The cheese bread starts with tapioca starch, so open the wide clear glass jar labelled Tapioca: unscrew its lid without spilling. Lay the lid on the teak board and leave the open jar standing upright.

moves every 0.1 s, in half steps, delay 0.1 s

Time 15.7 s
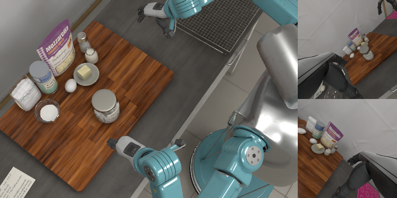C567 R506777430500600500418500557096t515488623i521606624m504606625e582749460 L490760313500600500582500443096t515512623i521394624m504394625e527766255

hold
Lt500501499i500498499
Lt500508497i500491496m500495498
Lt499515492i500485491m500486492
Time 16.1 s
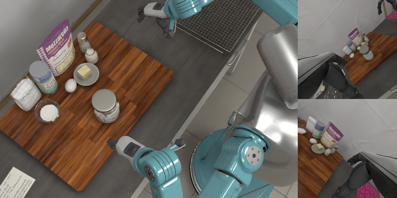C567 R506777430500600500418500557096t515488623i521606624m504606625e582749460 L490760313500600500582500443096t515512623i521394624m504394625e527766255

Lt500520487i500478485m500483488
Lt500517487m500484488
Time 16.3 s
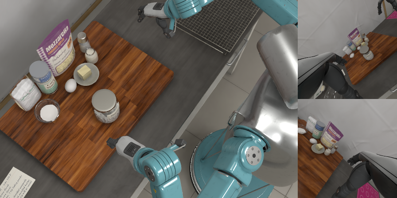C567 R506777430500600500418500557096t515488623i521606624m504606625e582749460 L490760313500600500582500443096t515519621i521389622m504389623e527766255

Lt499510491i500489490m500491492
Lt500505495i500494494m500492494
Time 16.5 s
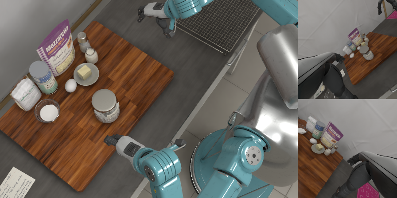C567 R506777430500600500418500557096t515488623i521606624m504606625e582749460 L490760313500600500582500443096t515531612i521376613m504378615e527766255

Lt500502497m500495496
Li500499498
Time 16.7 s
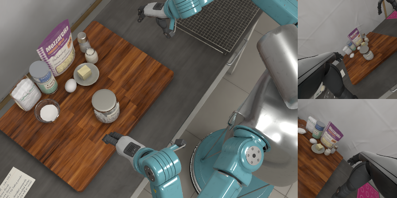C567 R506777430500600500418500557096t515488623i521606624m504606625e582749460 L490760313500600500582500443096t514535608i521371609m504373611e527766255

Lt500499500i500502501m500501500
R504502501500506500500 L494512504504498499500t500492507i500509507m500507506
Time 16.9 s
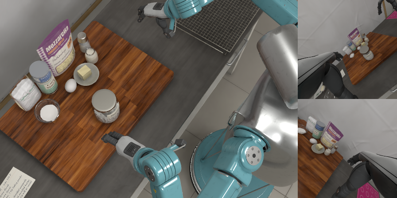C567 R506777430500600500418500557096t515488623i521606624m504606625e582749460 L490760313500600500582500443096t515536606i521370607m504370609e527766255

R512506502500514500500 L485532514511494498500t500488510i500512510m500512510
R518510502500522500500e506482500 L478552522519492494500i500512509m500511509
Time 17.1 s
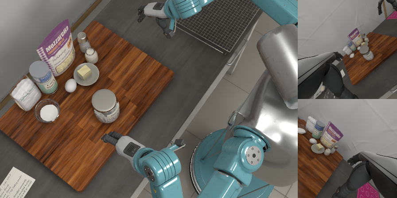C567 R506777431500600500419500559096t515488623i521606624m504606625e582749460 L490761313500600501582500443096t515534608i521373609m504372610e528766254

R523514502500530500500e507470498 L471564528526490492500t501492505i500506504e527538482
R528514504500534500500e508466494 L468570531530488493500t501495503i500505503m500505503e526548486
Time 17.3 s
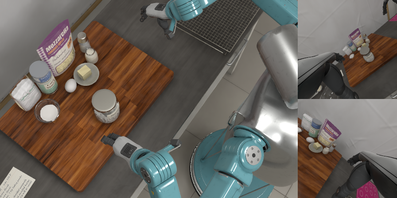C567 R508778431500600500424500565096t515488623i521606624m504606625e582748460 L488766316502600507584502446096t515526615i521381616m504380617e531769253

R530518504500536500500e508464490 L465576534534486493500t500496502i500503502m500504502
R530516504500538500500e509460486 L464578536535486491500t500501500i500504502m500502501
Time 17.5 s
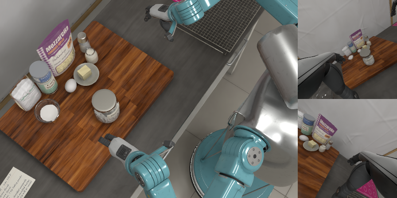C567 R511780431500600500432500574096t515488623i521606624m504606625e583744459 L484774320504598518586505450096t515523617i521384618m504383619e533773251

R533516503501540498500e507460481 L469576534535486491500t500491503i500513505m500508502
R532516505501540498500e507462481 L469572534536486494500t500503499i500500501m500500501e529540491
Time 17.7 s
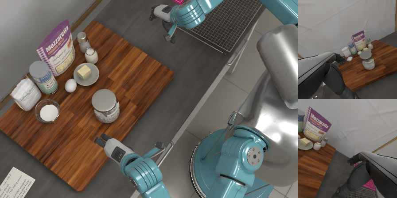C567 R514782431499600500443500582096t515488623i521606624m504606625e584740458 L481782324506595530589508455096t515521618i521386619m504385620e537777250

R532518505500540500500e504470482 L469570534536486494500t500497501i500499500m500500501e523540495
R530518504500538500500e504474482 L472566532534486493500t500486504i500506502m500504501
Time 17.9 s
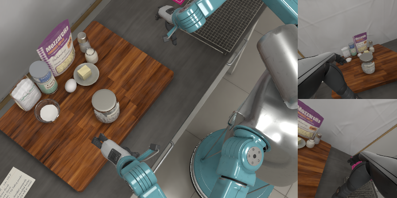C567 R518783432500600500456500590096t515488623i521606624m504606625e585736456 L478789328507590542591511461096t515517619i521392622m504389621e540780249

R530516504500538500500e502476482 L474564531535484491500t500501500i500498499m500499500
R532516505500540500500e503476480 L477560530535484491500i500496498
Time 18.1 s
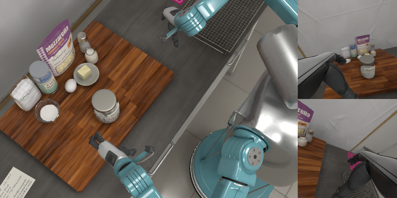C567 R521785433500600500469500595096t515488623i521606624m504606625e586733455 L474796332507584553593513466096t515516620i521390621m504387621e541784249

R532518505501540498500e500484483 L477558530535484491500t500509497i500493497m500496499
R530518504501538498500e500486483 L479554531534486493500
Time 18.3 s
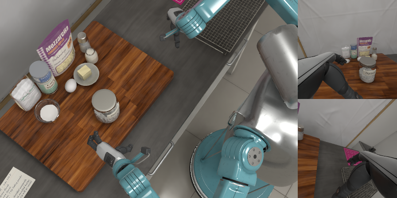C567 R524787433499600500483500599096t515488623i521606624m504606625e586731453 L472802335507577564595513473096t515517620i521389621m504387622e543785248

R530518504498538499500e501484484 L481550529534486493500
R533518503500540500500 L482548528535484491500
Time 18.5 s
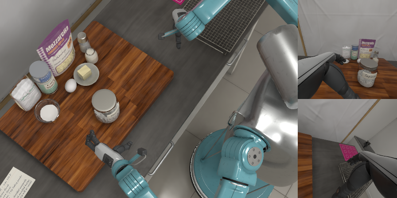C567 R528789434500600500498500600096t515488623i521606624m504606625e586730451 L470807339506568573597514480096t515520619i521387620m504386621e543786249

R532516505501540498500 L484544528535484491500
R530518504501538498500 L486542527534486493500
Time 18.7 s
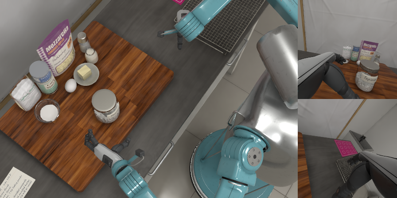C567 R531791434499600500512500599096t515488623i521606624m504606625e586728450 L468812342503558582598512487096t515520619i521386620m504386621e542787249

R530518504500538500500e498500499 L490540524534486493500
R532518505500538500500e503488492 L492536523535486491500
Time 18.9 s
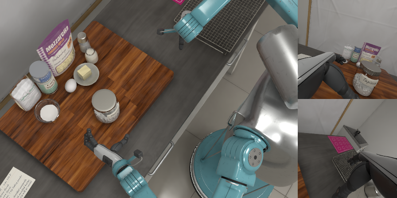C567 R534793434500600500526500596096t515488623i521606624m504606625e585729450 L466816346500547588599511494096t515520619i521386620m504386621e540789250

R532516505500540500500e505488493 L493532525535486491500
R530516504498538499500 L493528525530486492500
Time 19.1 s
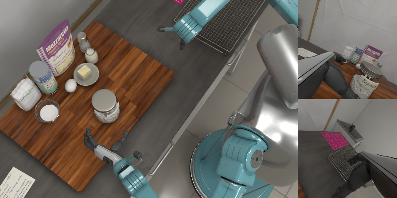C567 R538795435500600500540500592096t515488623i521606624m504606625e586728449 L465819348497535594600508500096t515520619i521386620m504386621e541797253

R526514505498532499500 L496524524528488493500
R522512503501526498500 L498518518523490493500
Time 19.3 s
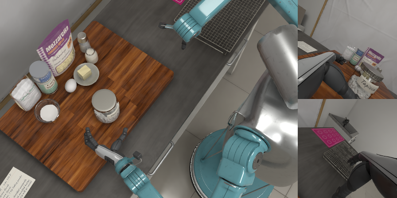C567 R541796435499600500552500585096t515488623i521606624m504606625e586728449 L464822351493524597600505506096t515520619i521386620m504386621e544808258

R518510502501522498500 L500514513518492496500
R511506500500514500500 L500508506511494498500
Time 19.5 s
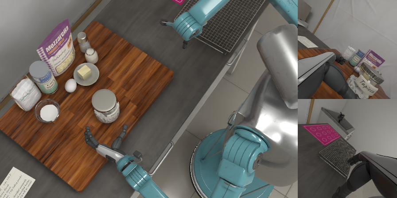C567 R544798436500600500561500579096t515488623i521606624m504606625e586728450 L464824354490515598600502510096t515520619i521386620m504386621e547815262

hold
R500500500 L500500500
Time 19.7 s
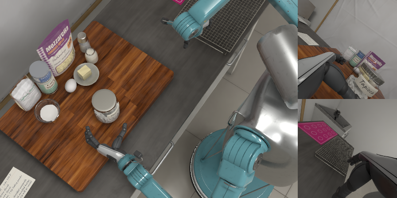C567 R545798436500600500565500576096t515488623i521606624m504606625e586729451 L464825354488511599599500512096t515520619i521386620m504386621e548819264

hold
hold
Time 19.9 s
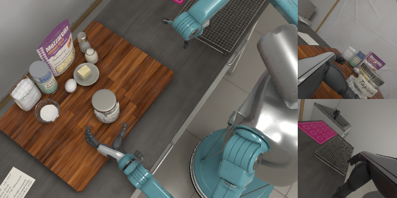C567 R545798436500600500566500576096t515488623i521606624m504606625e586729451 L464825355488511599599500512096t515520619i521386620m504386621e549819264

L498500512
L496500530
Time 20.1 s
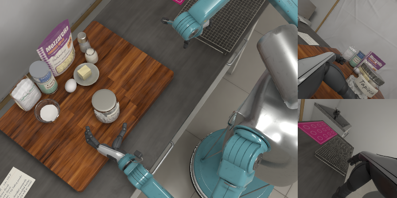C567 R545799436500600500566500576096t515488623i521606624m504606625e586729451 L463825355488511599599500512096t515520619i521386620m504386621e549819264

L495500551
L492500565
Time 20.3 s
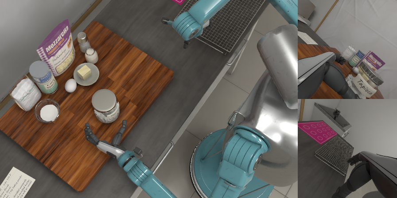C567 R545798436500600500565500576096t515488623i521606624m504606625e586729451 L463825359488511599599500512096t515520619i521386620m504386621e549822268

L491500569
L493500563
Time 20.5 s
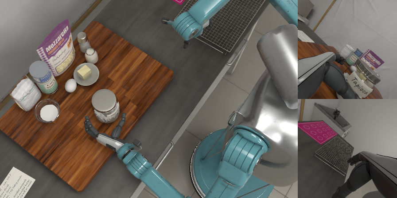C567 R545799436500600500565500576096t515488623i521606624m504606625e586729450 L462825366488510599599500512096t515520619i521386620m504386621e549829276

L495500551
L496500537
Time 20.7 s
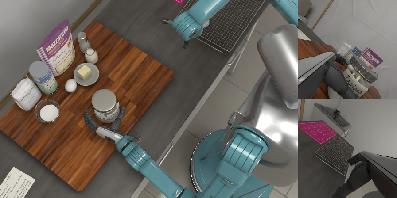C567 R545799436500600500565500576096t515488623i521606624m504606625e586729450 L461825372488510599599500512096t515520619i521386620m504386621e548833283

L498500523
L499500508
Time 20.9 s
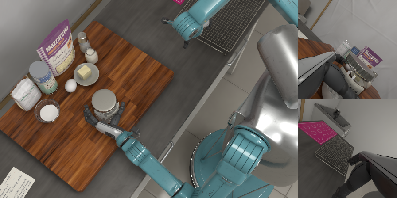C567 R545799436500600500565500576096t515488623i521606624m504606625e586729451 L461825376488511599599500512096t515520619i521386620m504386621e547835288

hold
hold
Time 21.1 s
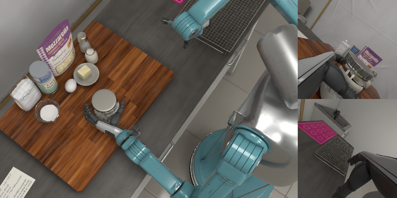C567 R545799436500600500565500576096t515488623i521606624m504606625e586729451 L461825377488511599599500512096t515520619i521386620m504386621e547836290

Lt500499500
Lt500494503i500505503m500505503
hold
L500500500i500505503m500505503
